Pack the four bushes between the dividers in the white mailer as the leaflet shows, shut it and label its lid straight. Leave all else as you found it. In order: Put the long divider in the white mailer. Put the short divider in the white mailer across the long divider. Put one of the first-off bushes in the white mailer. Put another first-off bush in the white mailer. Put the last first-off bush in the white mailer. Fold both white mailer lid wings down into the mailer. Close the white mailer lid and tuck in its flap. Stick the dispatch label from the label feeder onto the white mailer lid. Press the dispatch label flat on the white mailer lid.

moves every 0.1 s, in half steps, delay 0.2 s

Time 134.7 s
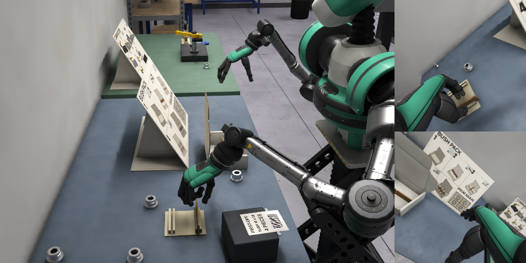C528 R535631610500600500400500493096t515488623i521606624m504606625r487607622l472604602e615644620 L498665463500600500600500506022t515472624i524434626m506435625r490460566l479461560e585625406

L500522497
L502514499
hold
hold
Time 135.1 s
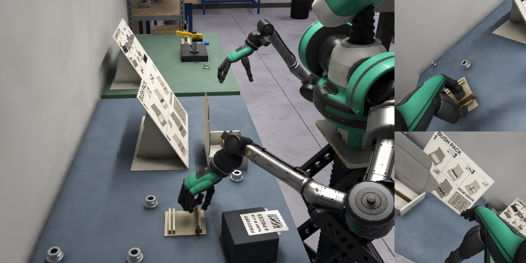C528 R535631610500600500400500493096t515488623i521606624m504606625r487607622l472604602e615644620 L498669462500600500600500506022t515472624i524434626m506435625r490460566l479461560e586626406

hold
Lt500494500i500506500m500505500
hold
Lt500494500i500507500m500505500
Lt500495500i500507500m500505500
Lt500495500i500507500m500505500
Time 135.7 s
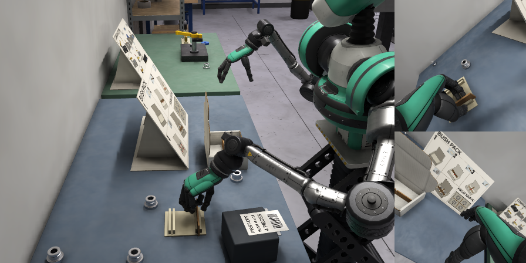C528 R535631610500600500400500493096t515488623i521606624m504606625r487607622l472604602e615644620 L498669462500600500600500506012t515467625i524440626m506439625r490460566l479461560e586626406

Lt500495500i500507499m500505500
Lt500495500i500503499m500505500
L500500500t500499500m500505500
Lt500494498i498505499m500502499r500500499
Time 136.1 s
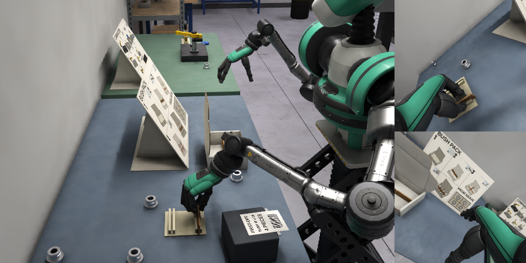C528 R535631610500600500400500493096t515488623i521606624m504606625r487607622l472604602e615644620 L498669462500600500600500507002t515462625i525445626m506445626r490460566l479461560e586626406

Lt501489496i498508498m500504497r500500497l500500498
Lt502484494i497510497m499506496
Lr500500497l501500497
Li498509496r500500497
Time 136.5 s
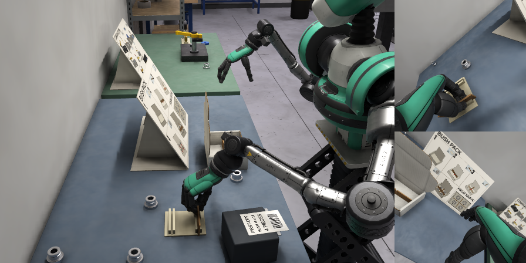C528 R535631610500600500400500493096t515488623i521606624m504606625r487607622l472604602e615644620 L498669462500600500600500506000t515461625i524446626m506446626r490460565l479461559e586626406

L500494500t501486495r500500497l501499497
L501484502r500500497
L501470504
L501458504r500499497l500500498
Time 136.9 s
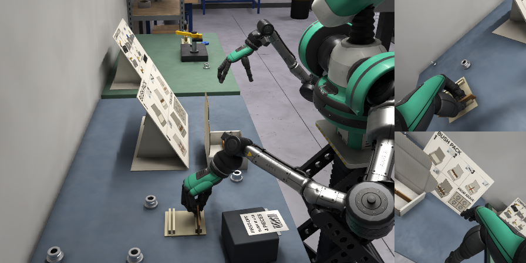C528 R535631610500600500400500493096t515488623i521606624m504606625r487607622l472604602e615644620 L498669462500600500600500507000t515460624i524446626m506446625r490460561l480461556e586626406

L502452506500502500500
L508450509500506500500
L515456516500512500500t502486495r499499498l500499498
L524464524500520500500e500482487
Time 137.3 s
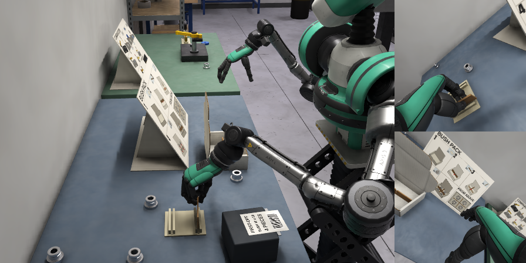C528 R535631610500600500400500493096t515488623i521606624m504606625r487607622l472604602e615644620 L498660464499600500600501506000t515460624i525447626m506446625r490459558l479460553e584624406

L531472532500526500500
L535478541502532499500r500499499l500499499
L539482548502536499500
L540484550500536500500
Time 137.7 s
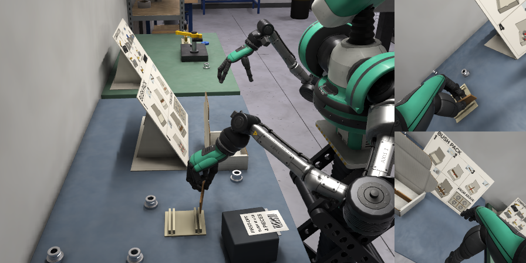C528 R535631610500600500400500493096t515488623i521606624m504606625r487607622l472604602e615644620 L503654468499600500600501493000t515460624i525447626m506446625r490458556l479459551e584622404

L542486549500536500500
L543486547500536500500
L542486549500536500500
L540488553502536499500
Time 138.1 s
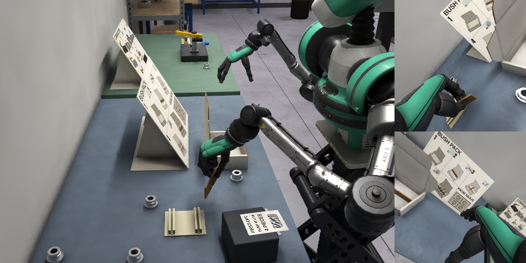C528 R535631610500600500400500493096t515488623i521606624m504606625r487607622l472604602e615644620 L511650478499600500595501468000t515460624i525447626m506446625r490458556l478458551e584621403

L534490555502536499500
L528490554500536500500
L521490552500536500500
L518494555502536499500
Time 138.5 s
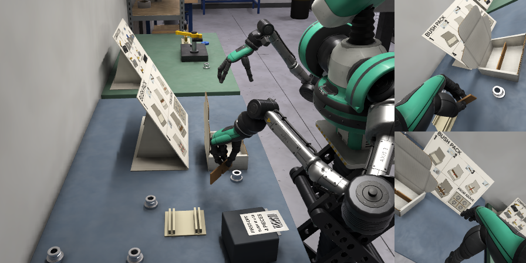C528 R535631610500600500400500493096t515488623i521606624m504606625r487607622l472604602e615644620 L520648490499600500582501443000t515460624i525447626m506446625r490458556l478458551e581622405

L517498556500536497500
L517498559500536500500
L517500559500536500500
L515500557500534500500
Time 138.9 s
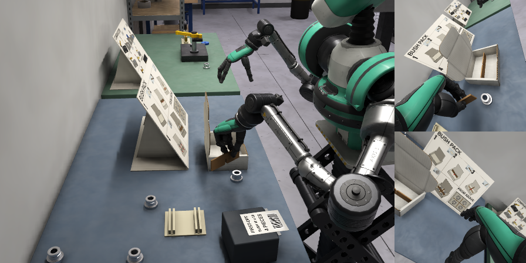C528 R535631610500600500400500493096t515488623i521606624m504606625r487607622l472604602e615644620 L524647501500600500564500423000t515460624i525447626m506446625r490458556l478458551e574624411

L515502557500534500500
L515502563500536500500
L511504568502536499500
L508510571502534499500
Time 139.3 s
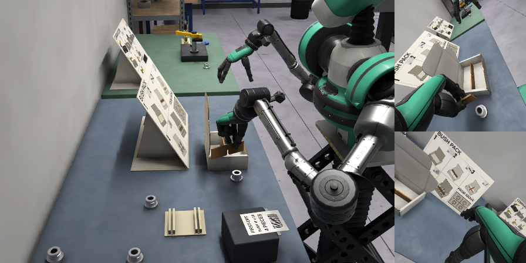C528 R535631610500600500400500493096t515488623i521606624m504606625r487607622l472604602e615644620 L527647512500600500546500411000t515460624i525447626m506446625r490458556l478458551e569626417

L505516573501530502500
L502520576501526502500
L501522574501522502500
L498524568500518500500
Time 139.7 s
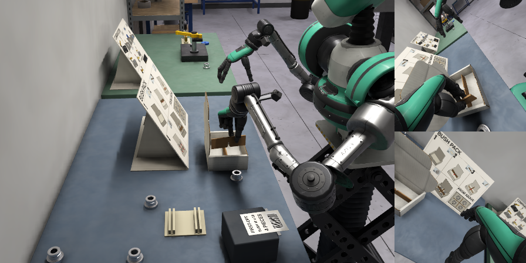C528 R535631610500600500400500493096t515488623i521606624m504606625r487607622l472604602e615644620 L529649528500600500521500402000t515460624i525447626m506446625r490458556l478458551e560628432

L497520557500514500500
L496512542501510502500
L497504525501506502500
hold
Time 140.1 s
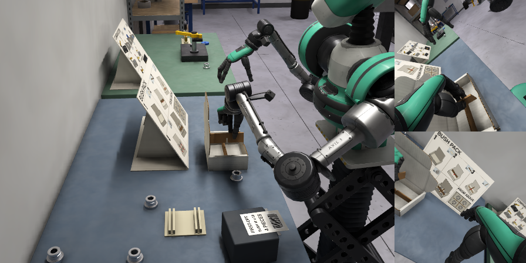C528 R535631610500600500400500493096t515488623i521606624m504606625r487607622l472604602e615644620 L528654540500600499509499400000t515460624i525447626m506446625r490458556l478458551e556629441

hold
hold
hold
L497506500503498500500
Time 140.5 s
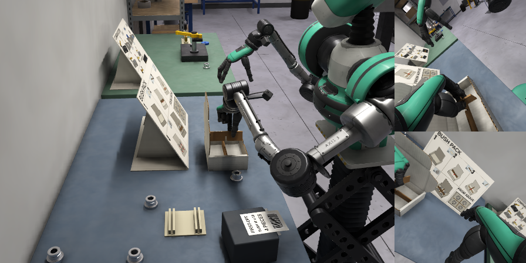C528 R535631610500600500400500493096t515488623i521606624m504606625r487607622l472604602e615644620 L528654543500600500507500400000t515460624i525447626m506446625r490458556l478458551e555629444

L496514501503496500500
L497520500501494502500
L499520498501494502500
L499518498
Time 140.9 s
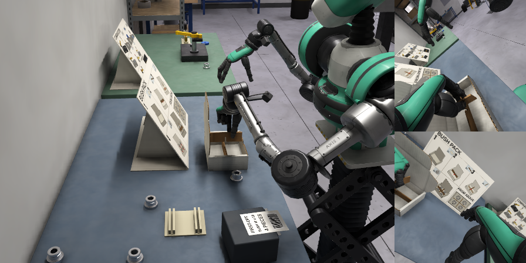C528 R535631610500600500400500493096t515488623i521606624m504606625r487607622l472604602e615644620 L527656543500600501508501400000t515460624i525447626m506446625r490458556l478458551e556630444

L497514500501496502500
Lt503486495m500507496r500499500
L500502500
hold
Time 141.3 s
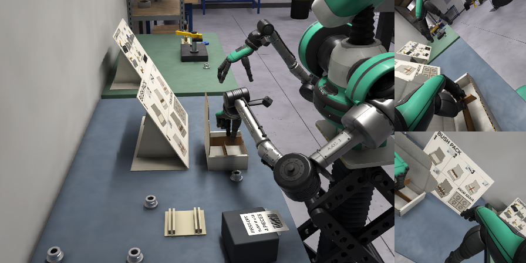C528 R535631610500600500400500493096t515488623i521606624m504606625r487607622l472604602e615644620 L527660543498600502512502401000t515460624i525447626m506446625r490458556l478458551e558632443

hold
hold
L503502500
L503506500
L503510500
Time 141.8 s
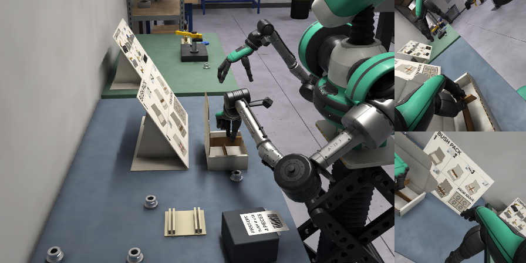C528 R535631610500600500400500493096t515488623i521606624m504606625r487607622l472604602e615644620 L527660543498600502512502401000t515460624i525447626m506446625r490457556l478458551e558632443

L502512499
L502512499
L500512500
L500512500
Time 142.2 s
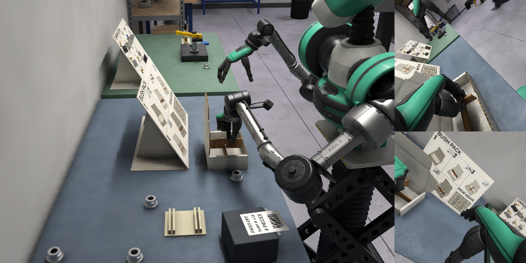C528 R535631610500600500400500493096t515488623i521606624m504606625r487607622l472604602e615644620 L527662543498600502512502401000t515460624i525447626m506446625r490457556l478458551e559633442

L500514500
L500514500
L500512500
L500512500
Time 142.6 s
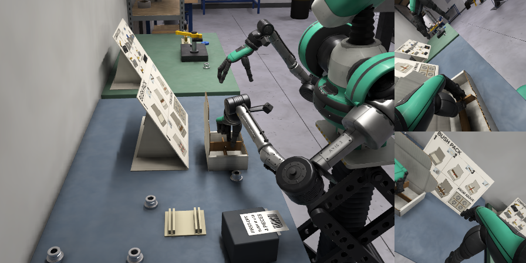C528 R535631610500600500400500493096t515488623i521606624m504606625r487607622l472604602e615644620 L527665543498600502512502401000t515460624i525447626m506446625r490457556l478458551e559634442

L500512500
L500512500
L500512500
L500514500
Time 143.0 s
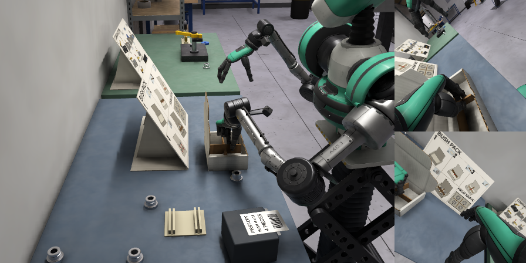C528 R535631610500600500400500493096t515488623i521606624m504606625r487607622l472604602e615644620 L527667543498600502512502401000t515460624i525447626m506446625r490457556l478458551e560635442

L500512500e502498496
L502508499
hold
hold
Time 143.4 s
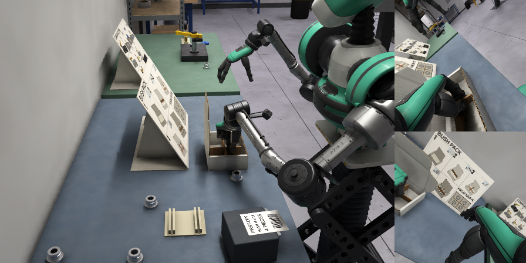C528 R535631610500600500400500493096t515488623i521606624m504606625r487607622l472604602e615644620 L527670543498600502512502401000t515460624i525447626m506446625r490457556l478458551e560635442

hold
Lt501493498i499504499m500503499
Lt499500500i500501500m500501500
Lt500501500i500499500m500499500
Lt500502500i500498500m500498500
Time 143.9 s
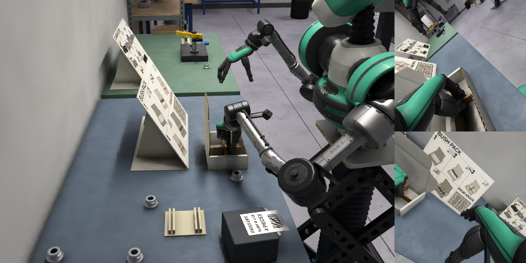C528 R535631610500600500400500493096t515488623i521606624m504606625r487607622l472604602e615644620 L527670543498600502512502401000t515461625i525446626m506445625r490457556l478458551e561635442

Lt501502500i500497500m500497500
Lt501502500i500497500m500497500
Lt500507500i500491500m500493500r500501504l500501503
Li499493500
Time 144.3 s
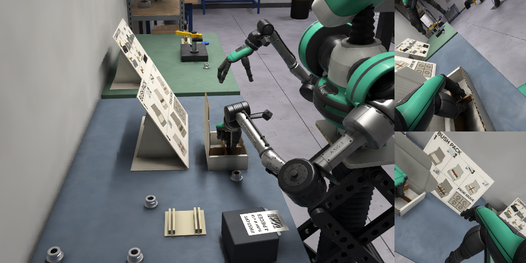C528 R535631610500600500400500493096t515488623i521606624m504606625r487607622l472604602e615644620 L527670543498600502512502401005t515464625i525444626m506442625r490457556l478458551e561635442

Li499495499m500496500r500502507l501502506
hold
Lr500499503l500500503
Lr500500502l500500502
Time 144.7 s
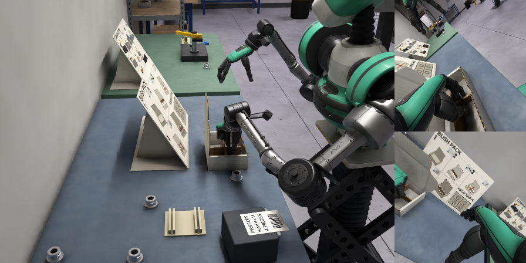C528 R535631610500600500400500493096t515488623i521606624m504606625r487607622l472604602e615644620 L527670543498600502512502401018t515470625i524437625m506437625r490459563l479461557e561635442

Lr500500502l500500502
Lr500501502
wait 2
L500488500
L500476500
L500462500
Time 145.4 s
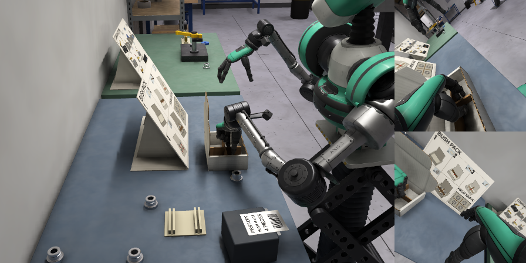C528 R535631610500600500400500493096t515488623i521606624m504606625r487607622l472604602e615644620 L527670543498600502512502401018t515470625i524437625m506437625r490459566l479461559e560635442

L502456499
L503454497500496500500
L503456495500492500500
L501466489502486499500
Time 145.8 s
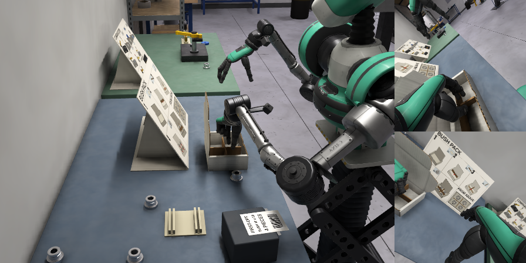C528 R535631610500600500400500493096t515488623i521606624m504606625r487607622l472604602e615644620 L527662543498600502512502401018t515470625i524437625m506437625r490459566l479461559e558632442

L499478480499480498500
L499486473499474498500
L500490469500470500500
L501492466500466500500
